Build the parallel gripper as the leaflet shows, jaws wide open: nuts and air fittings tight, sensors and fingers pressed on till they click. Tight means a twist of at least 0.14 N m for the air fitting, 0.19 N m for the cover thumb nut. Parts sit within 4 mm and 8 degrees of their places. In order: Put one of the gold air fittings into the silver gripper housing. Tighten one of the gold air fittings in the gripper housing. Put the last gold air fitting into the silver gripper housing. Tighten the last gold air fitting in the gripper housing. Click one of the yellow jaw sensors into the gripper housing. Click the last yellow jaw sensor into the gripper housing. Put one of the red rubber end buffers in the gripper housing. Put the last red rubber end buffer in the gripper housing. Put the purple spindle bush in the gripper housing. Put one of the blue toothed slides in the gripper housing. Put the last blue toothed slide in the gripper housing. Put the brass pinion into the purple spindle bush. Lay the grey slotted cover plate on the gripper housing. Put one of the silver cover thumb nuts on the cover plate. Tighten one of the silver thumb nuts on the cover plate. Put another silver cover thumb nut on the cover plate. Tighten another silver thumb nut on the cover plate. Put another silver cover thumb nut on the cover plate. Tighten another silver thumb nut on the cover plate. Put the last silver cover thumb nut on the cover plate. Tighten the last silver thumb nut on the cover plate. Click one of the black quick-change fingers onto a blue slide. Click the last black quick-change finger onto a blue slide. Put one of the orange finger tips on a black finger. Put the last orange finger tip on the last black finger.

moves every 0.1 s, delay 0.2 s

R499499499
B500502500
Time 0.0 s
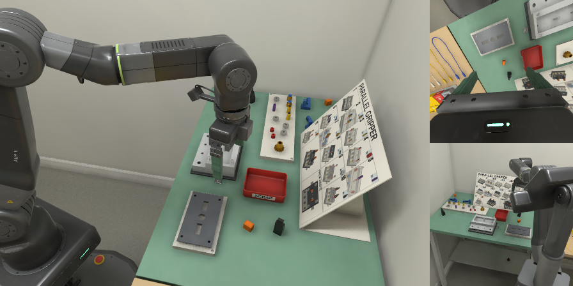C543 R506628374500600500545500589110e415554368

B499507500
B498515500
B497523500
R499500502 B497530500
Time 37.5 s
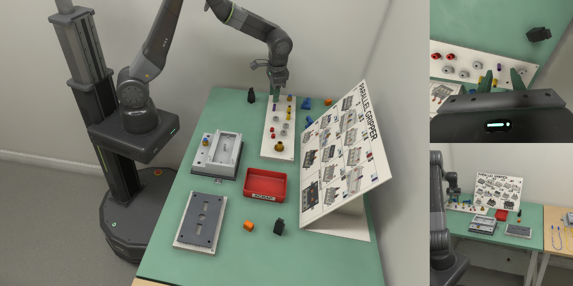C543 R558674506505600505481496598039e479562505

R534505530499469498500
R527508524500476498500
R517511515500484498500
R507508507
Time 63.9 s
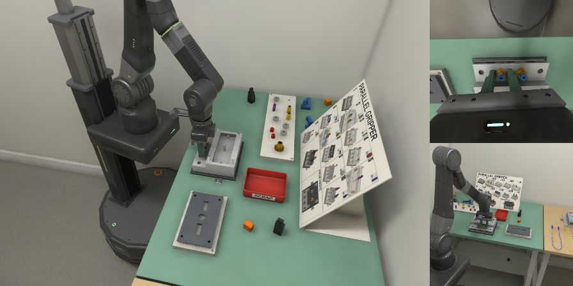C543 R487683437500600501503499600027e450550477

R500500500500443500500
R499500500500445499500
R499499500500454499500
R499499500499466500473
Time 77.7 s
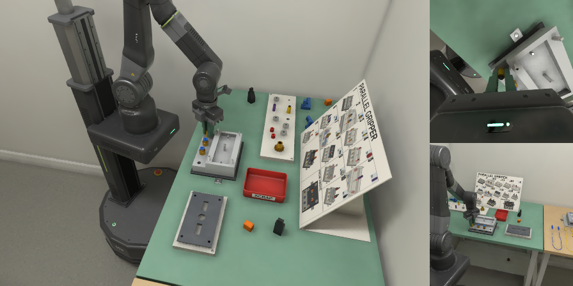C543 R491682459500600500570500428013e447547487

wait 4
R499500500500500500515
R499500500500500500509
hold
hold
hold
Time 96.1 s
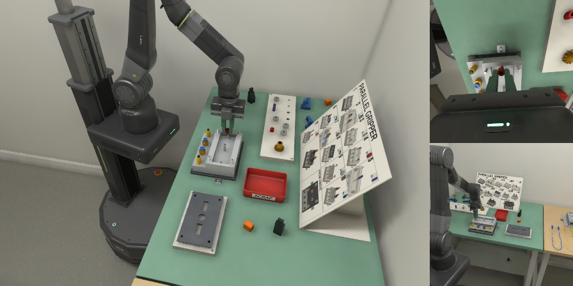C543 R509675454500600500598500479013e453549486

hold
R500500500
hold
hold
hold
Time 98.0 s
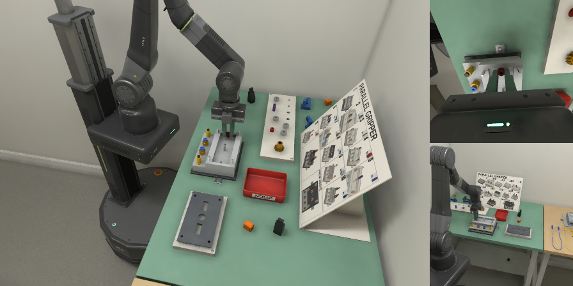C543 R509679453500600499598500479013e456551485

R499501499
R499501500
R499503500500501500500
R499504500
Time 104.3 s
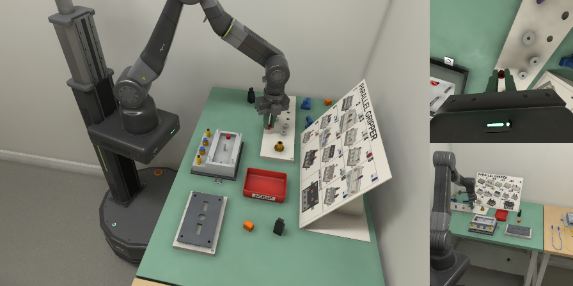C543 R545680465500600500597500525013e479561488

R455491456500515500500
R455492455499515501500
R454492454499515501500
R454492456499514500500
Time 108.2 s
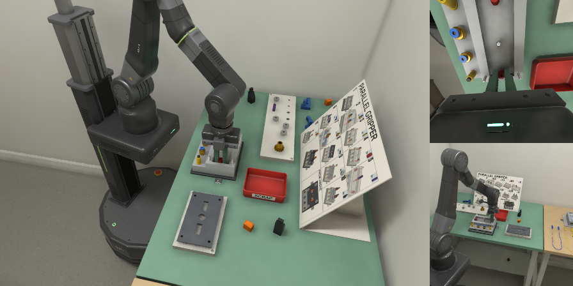C543 R502679423500600500598500479013e458554470

R499507501
R499506501
R499505501
R499505501
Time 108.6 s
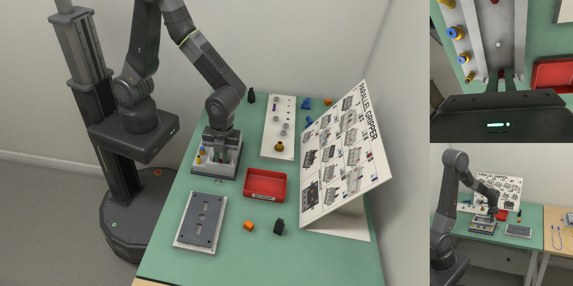C543 R502681423500600500598500479013e459555469

hold
R500500500
R499500501
hold
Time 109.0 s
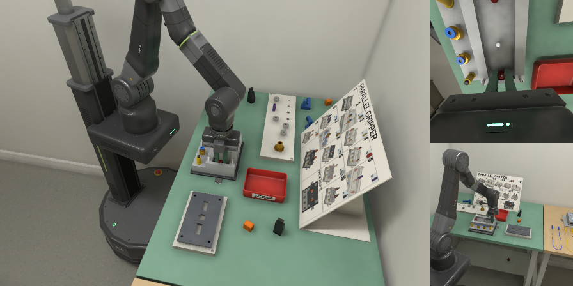C543 R502682423500600500598500479013e460555469

R499500501
hold
hold
R499500501500500500515
R499500501500500500509
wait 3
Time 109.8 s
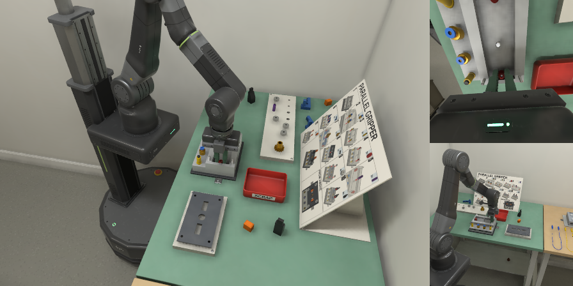C543 R502682423500600500598500479019e460555469

hold
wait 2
R499489500
R500478503500500499508
R510474518500496500500
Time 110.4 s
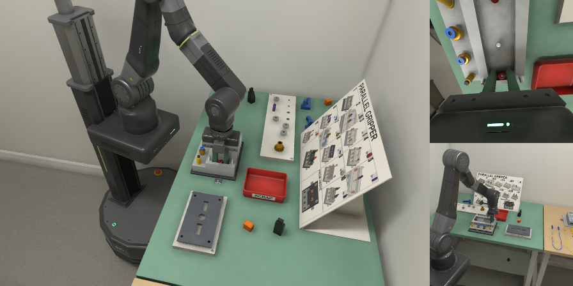C543 R502682423500600500598500479022e460555469

R522477534500492500500
R531485545500489500500
R535492551500487500500
R536497553500486500500
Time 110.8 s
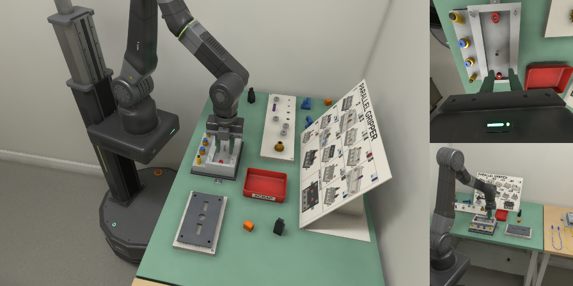C543 R507672430500600500599500485030e455552476

R536499554500484500500
R535499554501483500500
R536499555501483500500
R537499554501483499500
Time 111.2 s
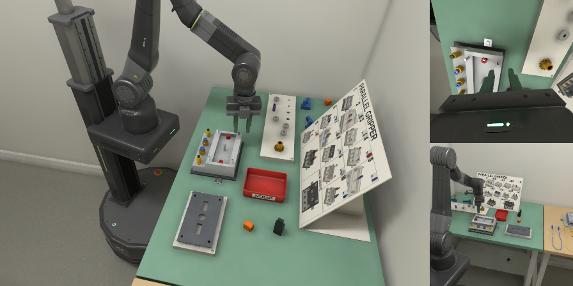C543 R522670452500600499600500506030e459552485

R538500554501483499500
R538500553501484500500
R538501553500485500500
R537504552500486499500
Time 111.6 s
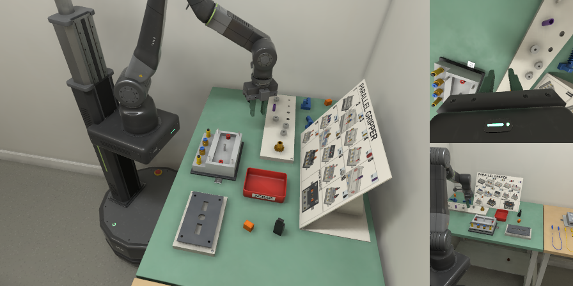C543 R539670476500600499595500531030e467555494

R534507549501488499500
R524514535501491500500
R513519520501495500500
R504515508501498499500
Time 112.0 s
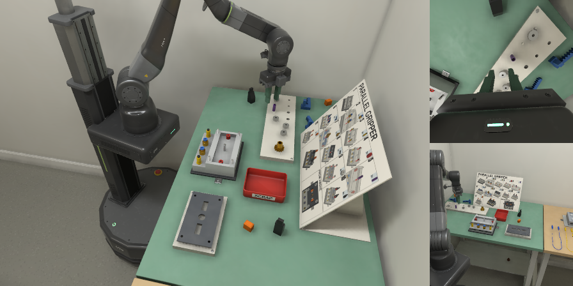C543 R555671499500600499587501550030e478561503

R500507502
hold
R499501499
hold
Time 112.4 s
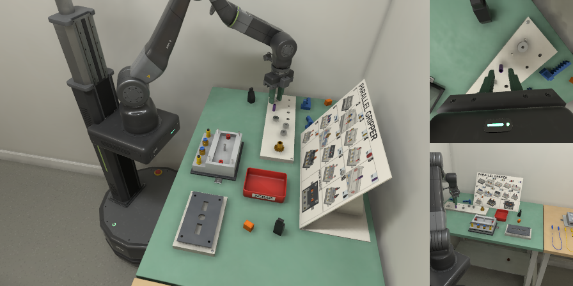C543 R558677504500600500584500554030e483565506

hold
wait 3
R498498499
hold
hold
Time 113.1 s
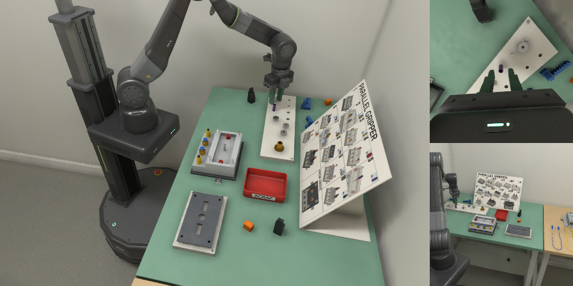C543 R558678504500600500584500554030e483565506

R498499499
hold
R499500499
R499508499
R499515499
R499515499
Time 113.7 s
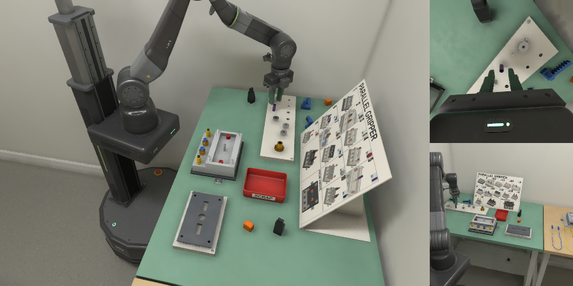C543 R558678504500600500584500554030e483565506

R499511499
R499506499
hold
hold
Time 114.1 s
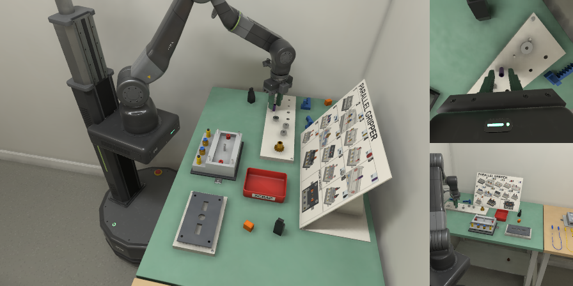C543 R558684504500600500584500554030e486567506

R498499500500499500470
hold
R499499500500500500500
hold
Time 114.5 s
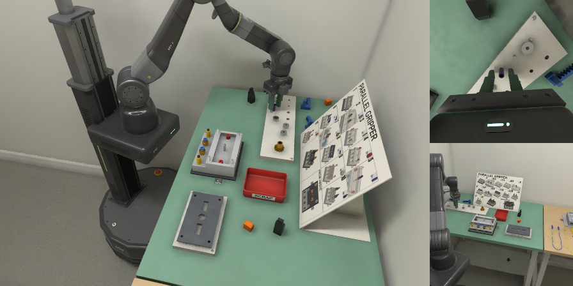C543 R558685503500600500584500554030e486567507

hold
hold
hold
hold
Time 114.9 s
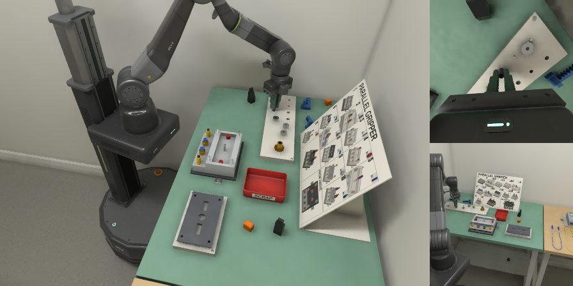C543 R558685504500600500584500554010e486567507

R498484499
R496470496500501500500
R483469481500504500500
R470477465500508500500
R463485455500511500500
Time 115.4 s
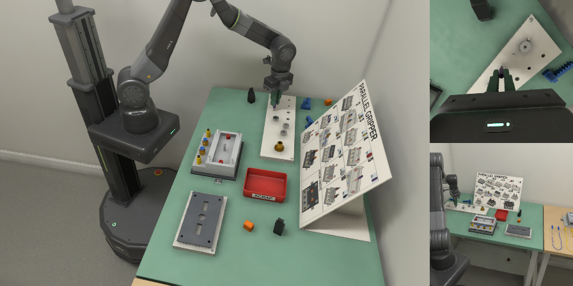C543 R558678503500600500584500554010e483565506

R461490453500512500500
R460492452500513500500
R459491451499514501500
R459491450499515501500
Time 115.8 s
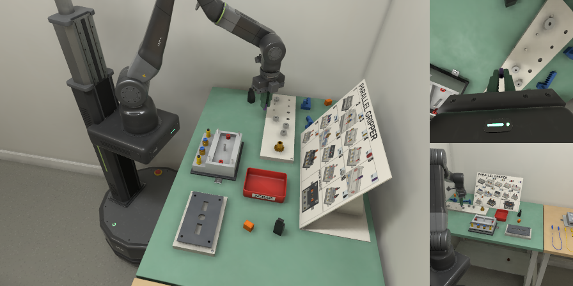C543 R544671486501600501591499541010e471556497

R459492451499515500500
R460492451500515500500
R461493451500514501500
R462494452499513501500
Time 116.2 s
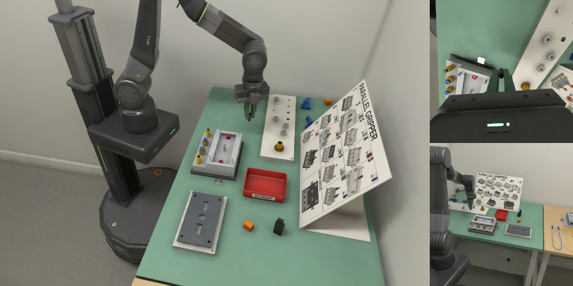C543 R526668464501600500598499520010e458551489

R464496455499511500500
R472502466499508500500
R482508478499504501500
R492508490499502501500
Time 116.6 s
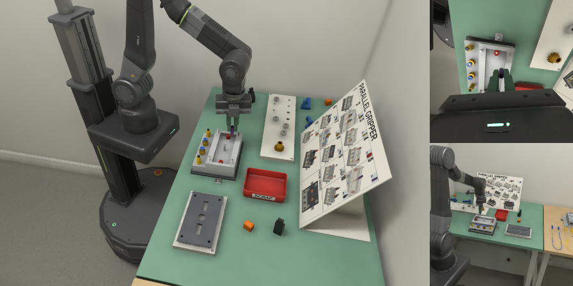C543 R510665444501600501600499500010e450549483

R497505498
R499503501
R500502501
hold
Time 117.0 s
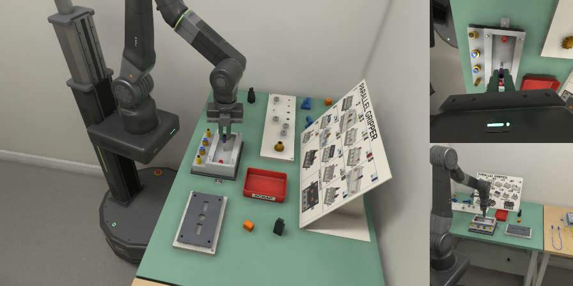C543 R505668438500600500600500496010e450549481

R499500500
hold
hold
hold
hold
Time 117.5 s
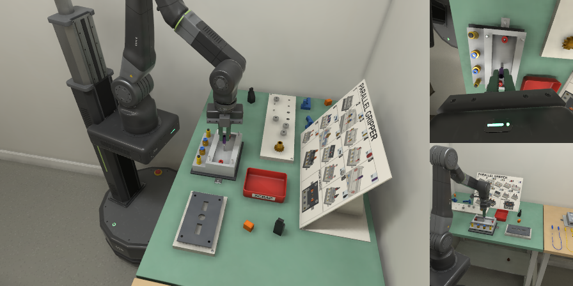C543 R505669438500600500600500496010e450549481

hold
R500500501
hold
R500500501
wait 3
R500501501
R500503501
R500505501
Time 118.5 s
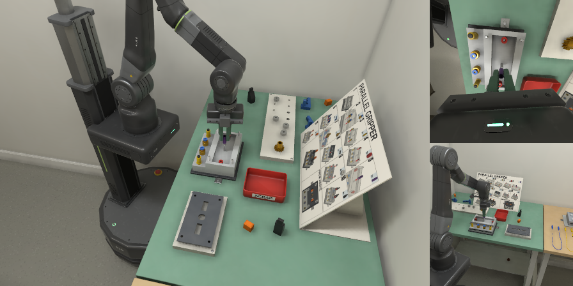C543 R506669438500600500600500496010e451549481

R500506501
R499506501
R499505500
R499506501
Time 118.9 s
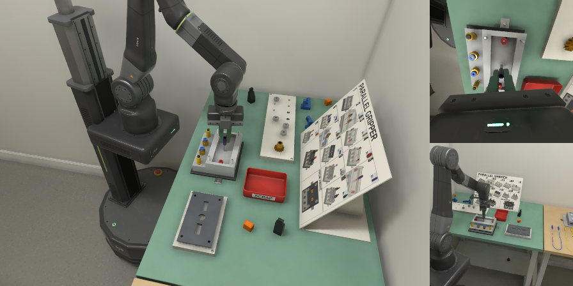C543 R506671438500600500600500496010e452550480

R499506501
R499506501
R499506501
R499505501
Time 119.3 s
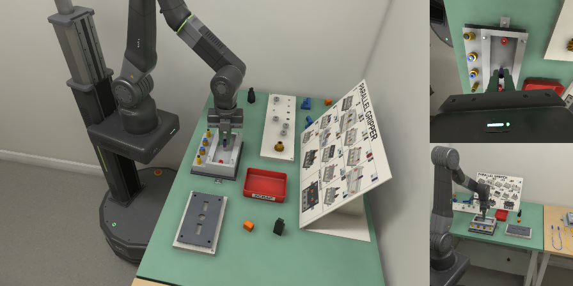C543 R506674438500600500600500496010e454550480

R499505501
R499505501
R499506501
R499506501
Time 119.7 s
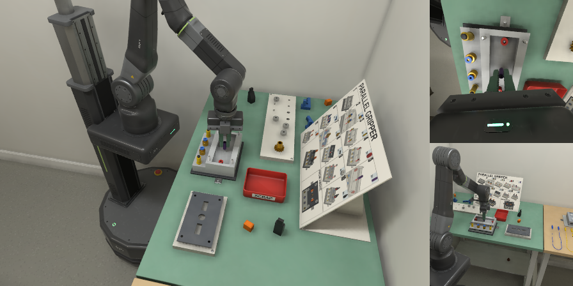C543 R506677438500600500600500496010e455551479

R499506501
R499506501
R499506501
R499500501
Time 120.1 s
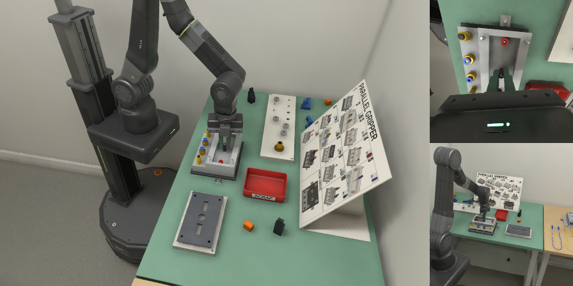C543 R506679438500600500600500496010e457552478

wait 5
R499501501500500500514
R499501501500500500509
hold
hold
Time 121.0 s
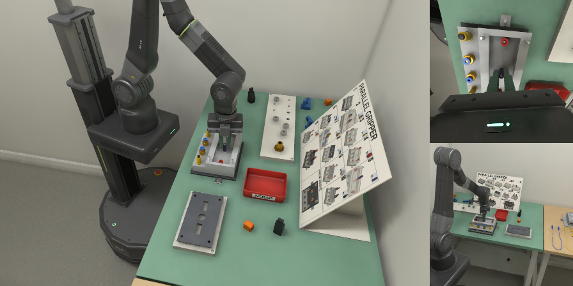C543 R506679438500600500600500496010e457552478

hold
hold
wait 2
R500488500
R503478502500500500511
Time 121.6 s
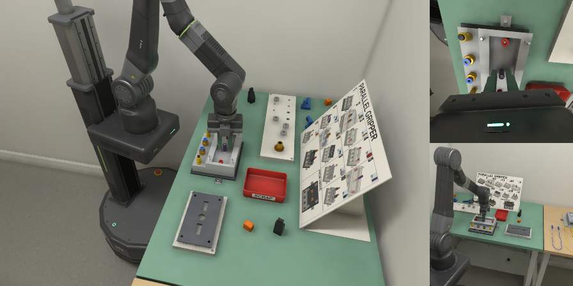C543 R506679439500600500600500496019e457552478

R517480512500499500500
R535488523500498500500
R548494529500497500500
R553497531500496500500
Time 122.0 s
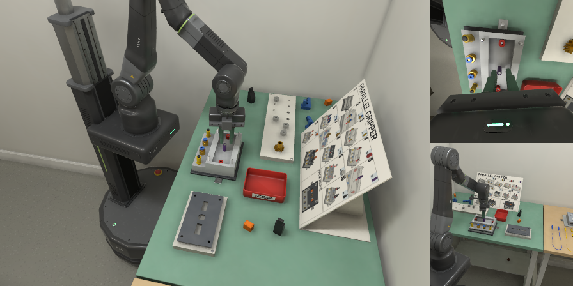C543 R509673440500600500600500497019e454551480

R553498532501496500500
R553498531501496500500
R554499530500496499500
R555499531500496499500
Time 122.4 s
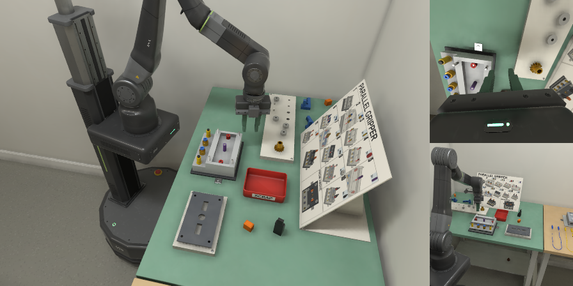C543 R531671454499600500600501502030e465554485

R555499532501495499500
R555500533501495499500
R555500531500496499500
R555500527500496500500
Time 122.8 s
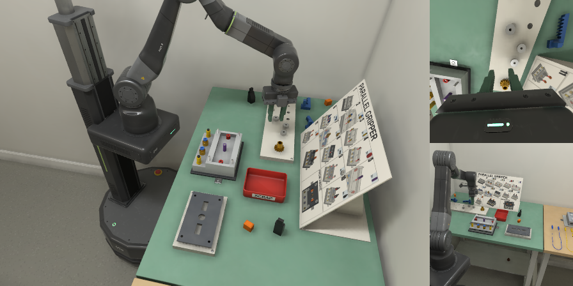C543 R555670467500600500600500508030e480562490

R555501518500496500500
R551504508500497499500
R533513500
R514521497501499499500
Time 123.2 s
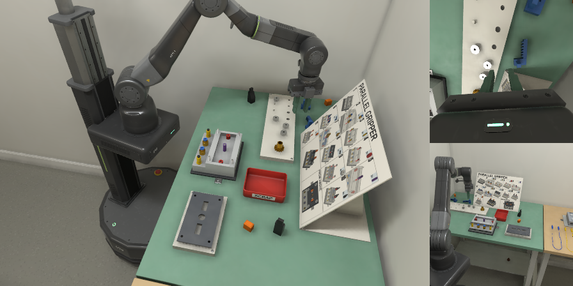C543 R580671479499600499599501515030e496575495

R503517497
R500508499
R499502500
hold
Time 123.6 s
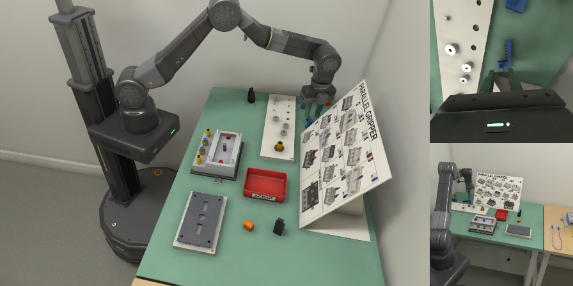C543 R589678479499600500599501516030e505584494

hold
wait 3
R498498498
hold
hold
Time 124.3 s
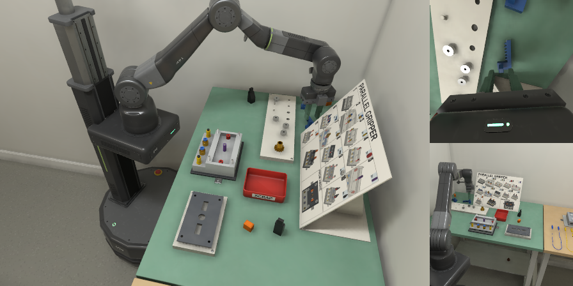C543 R589679479500600500599500516030e505585495

hold
R499509500
R499519499
R499520499
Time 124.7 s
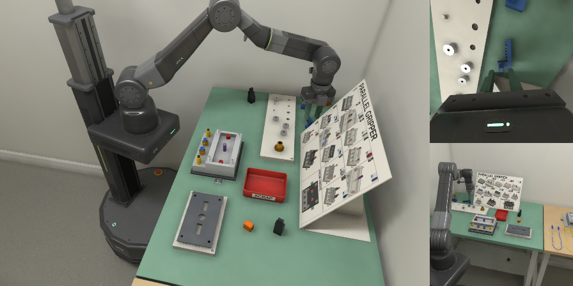C543 R589679478500600500599500516030e505584494

R498514499
R498507499
hold
hold
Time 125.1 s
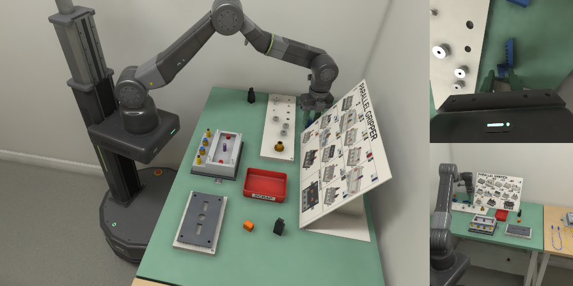C543 R589686478500600500599500516030e507587494

R499499500500500500470
hold
hold
hold
hold
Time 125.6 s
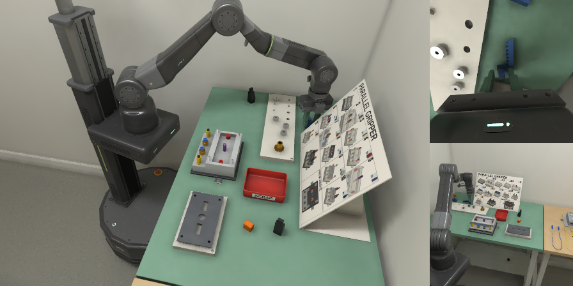C543 R589687478500600500599500516022e507588494

hold
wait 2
R499492500
R497484501
R487477504500502500500
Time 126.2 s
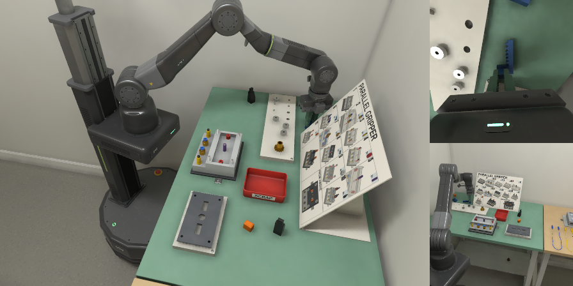C543 R589687478500600500599500516011e507587494

R474474503500503500500
R458477492500504500500
R447483478500505500500
R445487469500506500500
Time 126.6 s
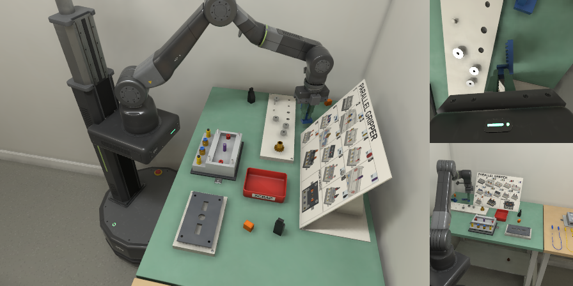C543 R582677479500600500599500513011e501580495

R447488467500507500500
R449488466500507500500
R449487465500507501500
R450488465500507501500
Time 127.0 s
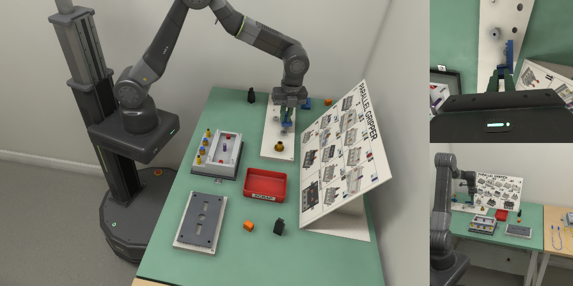C543 R559672466501600500600499504011e485565490

R451490466500507500500
R450489466500507500500
R449488465499507501500
R449488465499507501500
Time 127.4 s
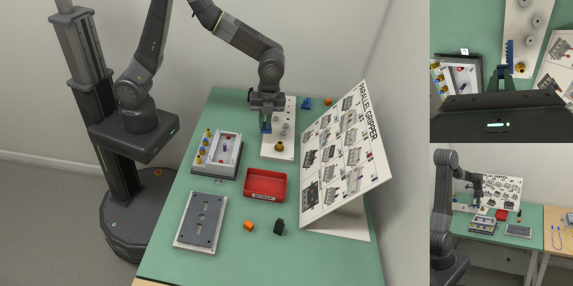C543 R537668451501600501600499493011e470557484

R449490465500506500500
R449496465500506500500
R451505468500505501500
R466515478499503501500
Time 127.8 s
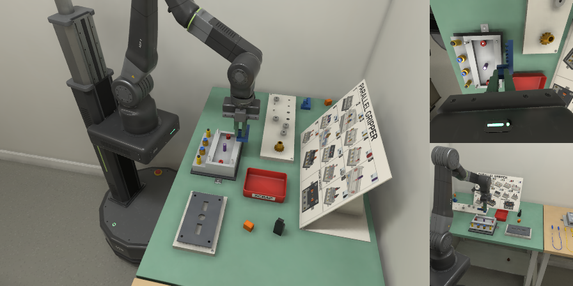C543 R515663436501600501599499483011e455551480

R482520489499502500500
R494515496
R499507499
R499502500
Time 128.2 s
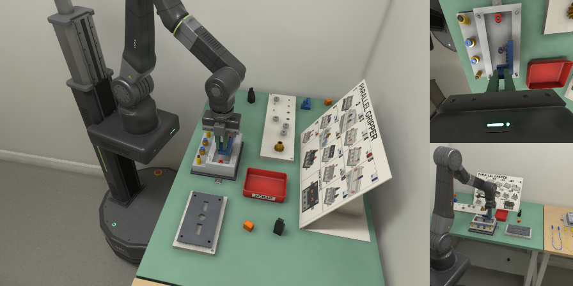C543 R503670427500600500598500479011e452550476

R499501500
R500501500
hold
hold
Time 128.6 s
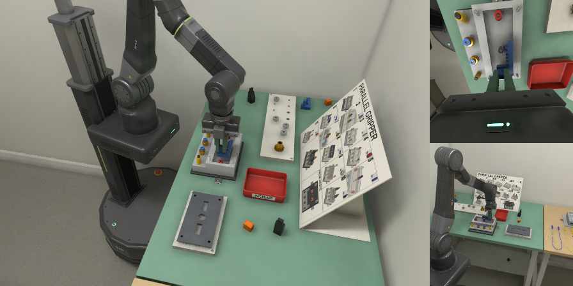C543 R503671427500600500598500479011e453551475

hold
hold
hold
R500500501
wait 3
R499500501
R499502500
R500504500
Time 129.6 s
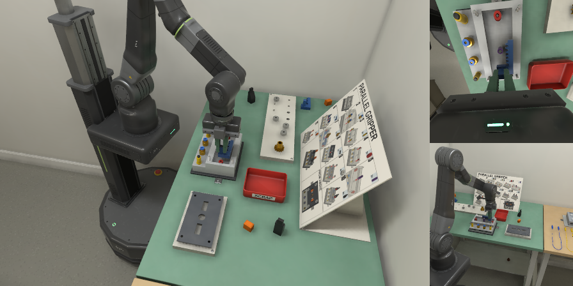C543 R503672427500600500598500479011e453551475

R500505500
R500505500
R499505500
R500505500
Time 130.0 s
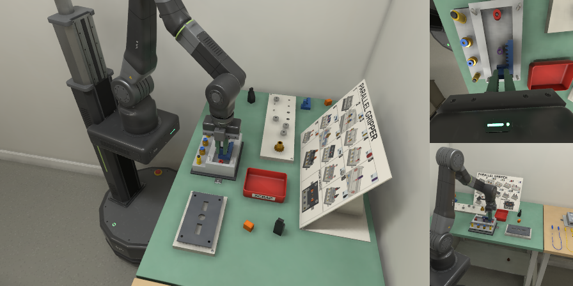C543 R503674427500600500598500479011e454552474

R500504500
R500504500
R500505500
R500505500
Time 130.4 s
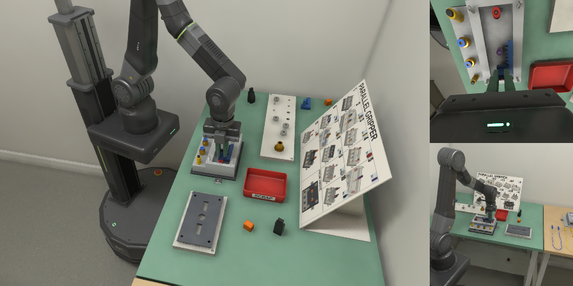C543 R503676427500600500598500479011e456552473

R500505500
R500506500
R500499500
hold
